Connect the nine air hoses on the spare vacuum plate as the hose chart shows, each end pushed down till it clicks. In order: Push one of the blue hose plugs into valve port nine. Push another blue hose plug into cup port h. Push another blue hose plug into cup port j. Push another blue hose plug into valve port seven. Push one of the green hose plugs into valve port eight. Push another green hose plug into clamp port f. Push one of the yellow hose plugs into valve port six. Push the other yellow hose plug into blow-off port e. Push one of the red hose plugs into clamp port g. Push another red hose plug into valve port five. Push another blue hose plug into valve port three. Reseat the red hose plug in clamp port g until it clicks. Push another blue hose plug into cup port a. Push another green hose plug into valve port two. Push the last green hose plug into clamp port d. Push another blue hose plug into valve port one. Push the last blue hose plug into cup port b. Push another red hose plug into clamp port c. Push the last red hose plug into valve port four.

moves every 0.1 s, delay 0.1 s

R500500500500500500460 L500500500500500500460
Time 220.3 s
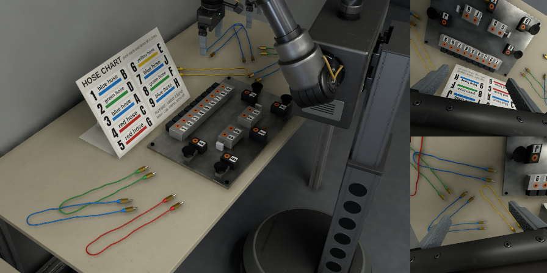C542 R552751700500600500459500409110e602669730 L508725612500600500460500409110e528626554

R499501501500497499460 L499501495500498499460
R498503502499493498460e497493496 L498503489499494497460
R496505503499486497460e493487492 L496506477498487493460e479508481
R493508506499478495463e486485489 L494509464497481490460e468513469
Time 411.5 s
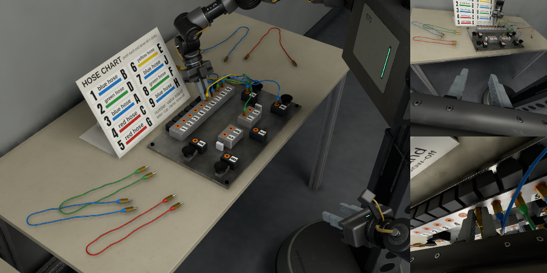C542 R506795632533587462576500565013e538700659 L577728441456550575586500551040e672693405

hold
R500498500500500500510
R500498500500500500509
hold
hold
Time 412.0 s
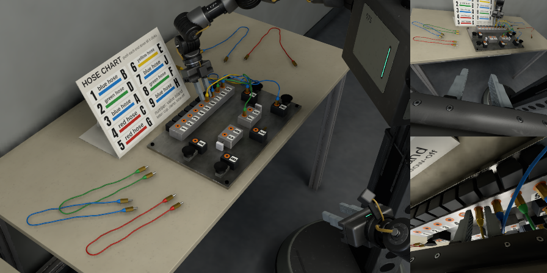C542 R505795632533587462576500565023e538700659 L577728441456550575586500551040e672692405

R500499501
R498495503
R496489505
R494479508
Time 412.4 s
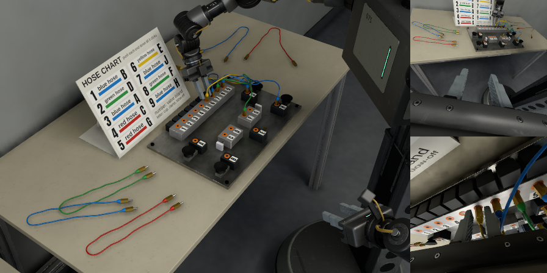C542 R505794632533587462576500565022e538699659 L577728441456550575586500551040e672692405

R492469510
R492459509
R495455507
R498455504
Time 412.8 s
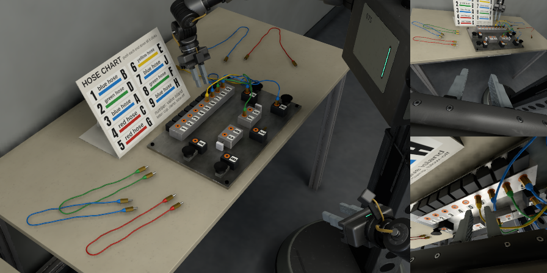C542 R502781636532587462576500565022e537691660 L577728441456550575586500551040e672692405

R499459502
R500469500
R500479500
R501490500
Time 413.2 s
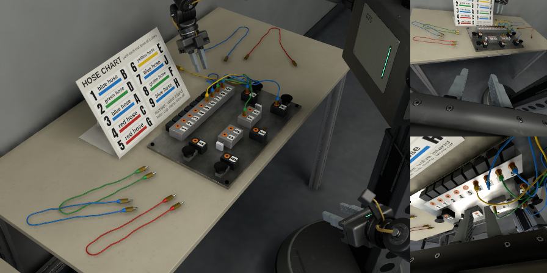C542 R502766636532587462576500565022e538681664 L577728441456550575586500551040e672692405

R500496500
hold
hold
hold
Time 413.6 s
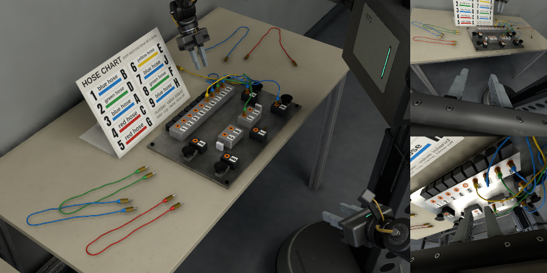C542 R502764636533587462576500565022e538679664 L577728441456550575586500551040e672692405

R500494501500500501518
R499488505502499503500
R496485516506498506500
R493488528512496510500
R488497542517494516500
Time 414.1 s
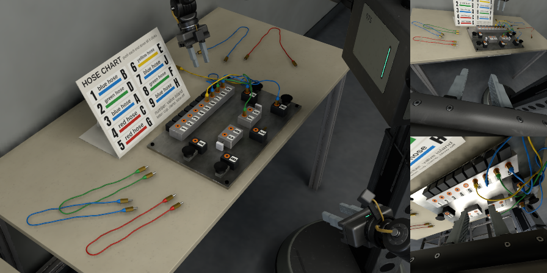C542 R501761639530589465575500566040e540676667 L577728441456550575586500551040e672692405

R484505551521492521500e518485527
R483510555523491523500e521489530
R482511556523491524500
R481512556522491526500e526505535
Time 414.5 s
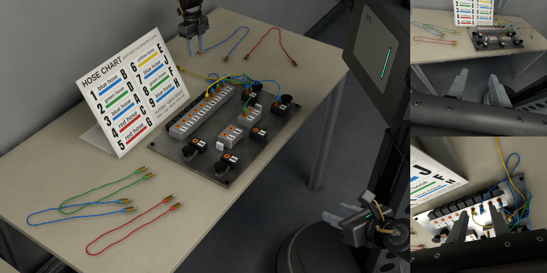C542 R495762657508599492568500573040e546670676 L577728441456550575586500551040e672693405

R481514556521491527500e529518538
R481518556520491527500e531528538
R481525556519491527500
R483534549517492525500
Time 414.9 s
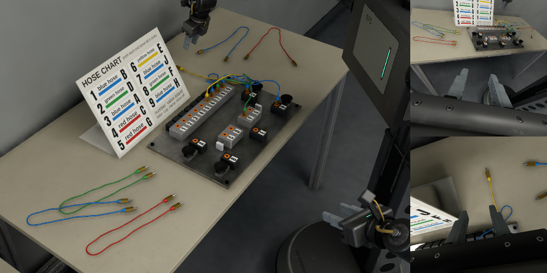C542 R489766676477596516560501580040e556676690 L577728441456550575586500551040e672693405

R487543541514493522500e522537518
R492550528510495516500
R496552517506497510500
R497544506e497531493
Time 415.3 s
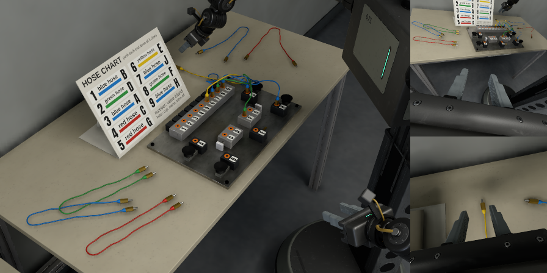C542 R482780694447579531551500586040e564689697 L577728441456550575586500551040e672693405

R499532502
R501517500
hold
hold
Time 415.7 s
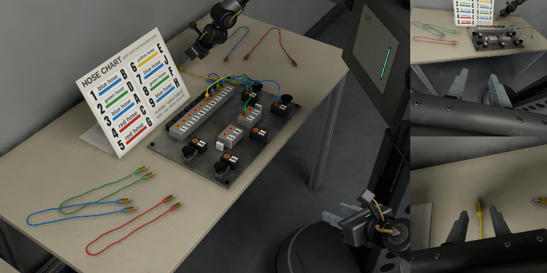C542 R482796697442575533550500587040e563698694 L577728441456550575586500551040e672693405

hold
R500501500
R498502501500500500488
R496505501500501500500
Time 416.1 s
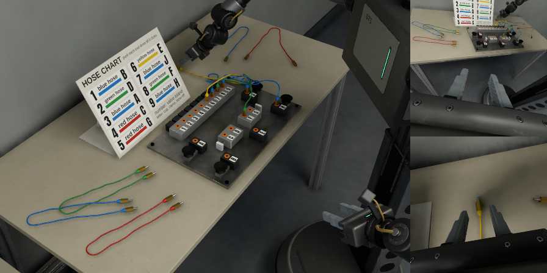C542 R482796697442575533549500587040e563698694 L577728441456550575586500551040e672693405

R494509503500502500500
R491514505500503500500
R488517506500503500500
R488519505500503500500
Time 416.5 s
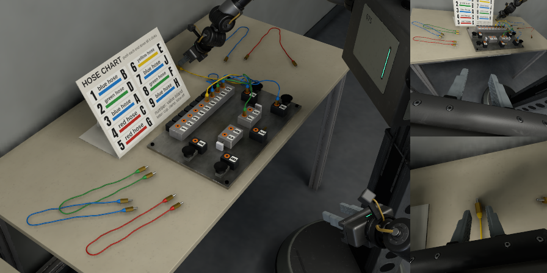C542 R480799698443575534551500586028e560701692 L577728441456550575586500551040e672693405

R490517504
R494514503
R497508502
hold
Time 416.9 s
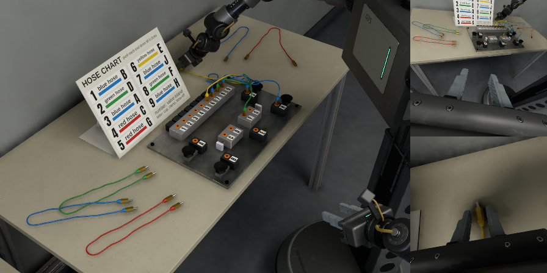C542 R475806700444575536554500584028e557707686 L577728441456550575586500551040e672693405

R500500500
hold
R500500500500500500472
hold
hold
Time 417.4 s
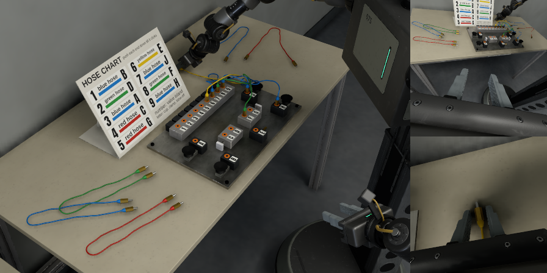C542 R475807700444575536554500584028e556708685 L577728441456550575586500551040e672693405

hold
hold
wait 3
R501495502500501500500
R502490506500503500500
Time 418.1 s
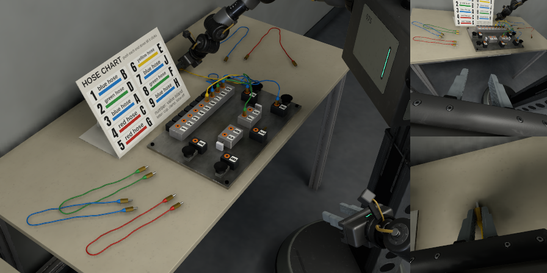C542 R475807700444575536554500584013e556708685 L577728441456550575586500551040e672693405

R504487516500508501500
R506488526500513500500
R508497532500516500500
R508507531500516500500
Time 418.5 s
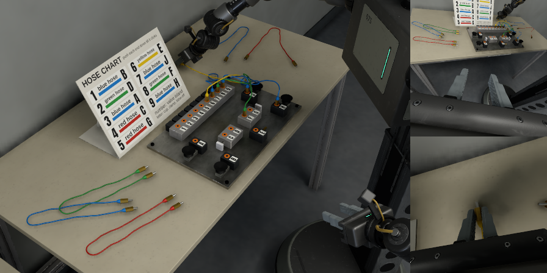C542 R477803706447574541562501579013e557706687 L577728441456550575586500551040e672693405

R506513521501511500500
R503512511501506500510
R501508504500503500505
R501503501500501500500
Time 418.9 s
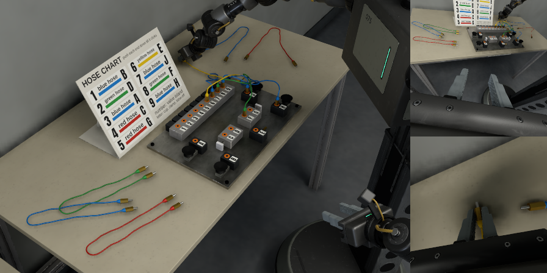C542 R479806715454574549573500568013e556710684 L577728441456550575586500551040e672693405

hold
hold
R499499501503500503500
R499499501507500506500
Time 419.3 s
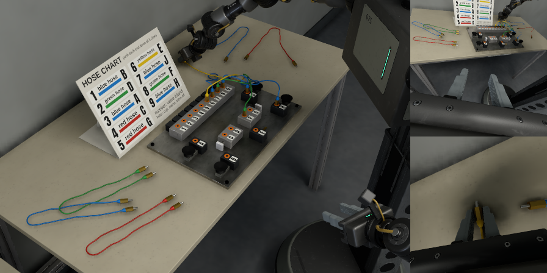C542 R479807715455574549574500568018e556711683 L577728441456550575586500551040e672693405

R500498501512500510500
R500497500515500513500
R501498500514500513500
R500499499510500510500
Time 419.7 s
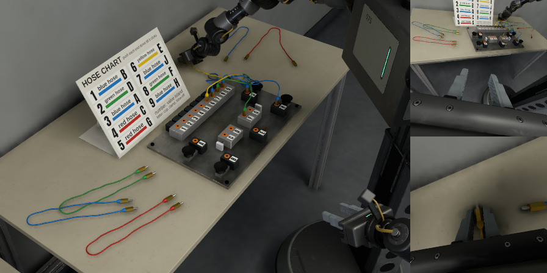C542 R479806715447561559574500567018e557714683 L577728441456550575586500551040e672693405

R500500500505500505500
R500500500502500502500
hold
hold
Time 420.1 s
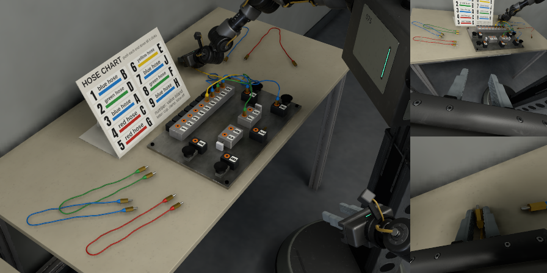C542 R479806715442550564574500567018e557717682 L577728441456550575586500551040e672693405

R500500500
R499501500
R499503500
R499503500
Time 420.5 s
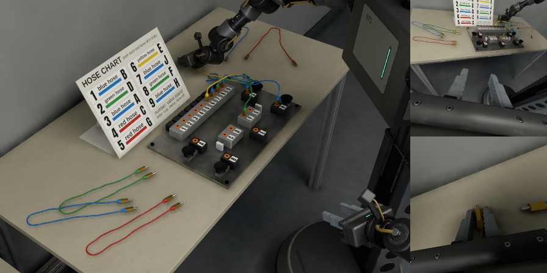C542 R479806715442550564574500567018e557717681 L577728441456550575586500551040e672693405

hold
hold
hold
R499501500500500500482
hold
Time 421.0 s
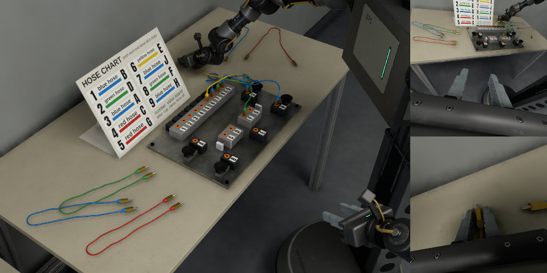C542 R479807715442550564574500567019e557717681 L577728441456550575586500551040e672693405

hold
R500501500
hold
hold
R500492500e498490504
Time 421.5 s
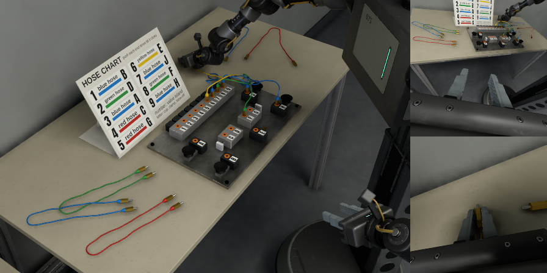C542 R478807715442550564574500567013e557718681 L577728441456550575586500551040e672693405

R500480500
R499460501
R501445500
R504438494498499499500
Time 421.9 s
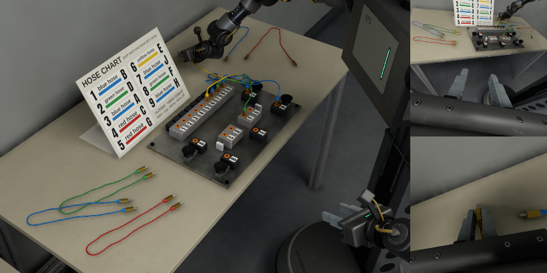C542 R478797715442550564574500567013e557711685 L577728441456550575586500551040e672693405

R508440485496496496500
R514451470492493492500
R520462455489490489500e520469522
R527471443487488485500e514475515
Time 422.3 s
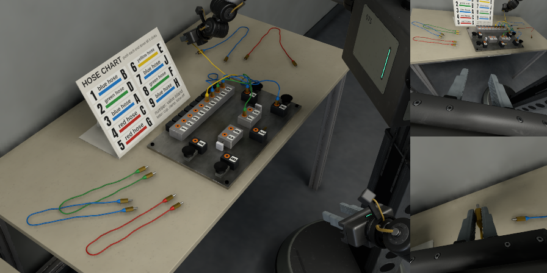C542 R483776707441558556569500572013e565695697 L577728441456550575586500551040e672693405

R531477436486486482500e507478507
R534480433486485480500e501481500
R535483432487485480500e494483496
R536488432488485479500e487485491
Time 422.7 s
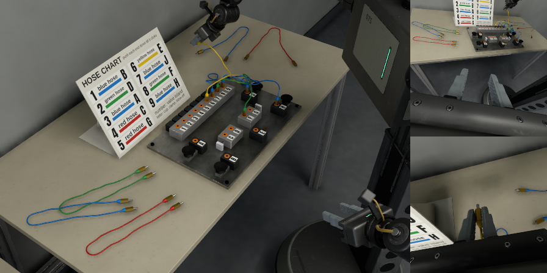C542 R495767682449579533554500584013e569686701 L577728441456550575586500551040e672693405

R537492431489485477500
R538495429489484476500e475483479
R539496430490484476500e471476473
R540497430492484475500e467472466
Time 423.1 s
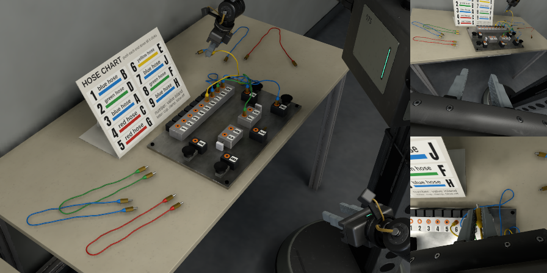C542 R509763655470595511535500594013e563680696 L577728441456550575586500551040e672693405

R541497431494484475500e464474458
R540497432495485474500e464483455
R540497433496485474500e464490450
R540499433497484474500e464490441
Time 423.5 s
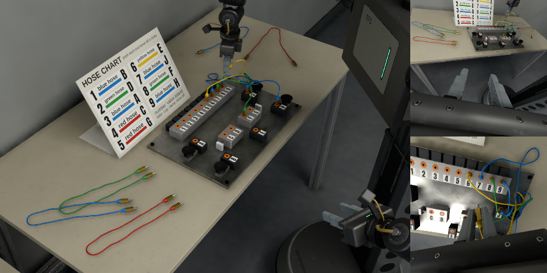C542 R525762629501600500515499599013e550671681 L577728441456550575586500551040e672693405

R541499433498484474500e465494434
R540500435499485475500e469503432
R538504439500486477500e474511431
R531518450501488481500
